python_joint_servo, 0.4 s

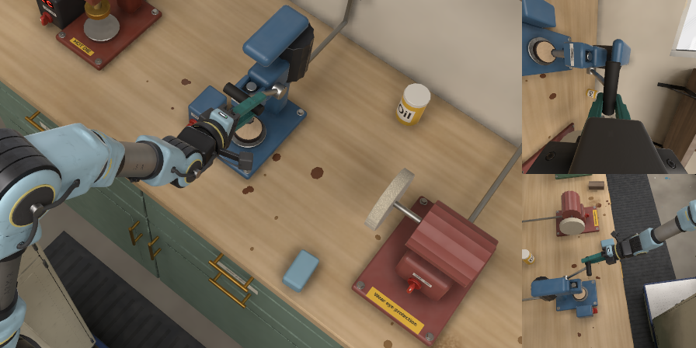R joints -4 19 -10 124 -11 -31 -79, 802 -159 1183, 93 0 -37, 37 0 93, 20. Torso joints 747. Camera 192 -556 2298, 40 24 -89, 62 -79 6
arm.servo_j([-0.073, 0.338, -0.167, 2.157, -0.195, -0.550, -1.382])
arm.gripper.move(0.020)
torso.move(0.747)

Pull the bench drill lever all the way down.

arm.servo_j([-0.025, 0.378, -0.110, 2.238, -0.125, -0.758, -1.462])
arm.gripper.move(0.001)
